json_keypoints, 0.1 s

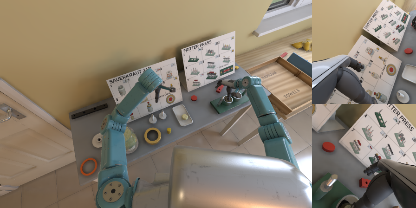R 691 -273 59, -1 0 -100, 89 45 -1, 96, tips 15 -12 123, 21 103 125, 4 106 125. L 542 148 254, 0 0 -100, -100 0 0, 96, tips 15 12 123, 21 -106 124, 4 -106 125. Base. Camera 81 110 846, 54 6 -84, 5 -100 -4
{"right": {"points": [692.3, -273.2, 178.8, 639.5, -299.1, 59.2, 743.2, -247.0, 58.5], "thumb": [14.6, -12.4, 122.8], "index": [21.3, 103.2, 125.1], "middle": [4.4, 106.4, 125.2]}, "left": {"points": [541.7, 148.2, 373.7, 483.8, 148.3, 253.6, 599.8, 148.3, 253.7], "thumb": [15.2, 12.0, 123.1], "index": [21.2, -105.7, 124.2], "middle": [4.1, -106.2, 125.3]}, "base": [0.0, 0.0, 0.000]}

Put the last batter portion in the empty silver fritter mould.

{"right": {"points": [691.0, -270.2, 177.7, 638.4, -296.2, 58.1, 742.0, -244.1, 57.4], "thumb": [14.7, -12.2, 123.2], "index": [21.4, 105.1, 124.5], "middle": [4.6, 106.7, 125.7]}, "left": {"points": [541.8, 148.3, 373.6, 483.8, 148.4, 253.6, 599.8, 148.4, 253.6]}, "base": [0.0, 0.1, 0.000]}
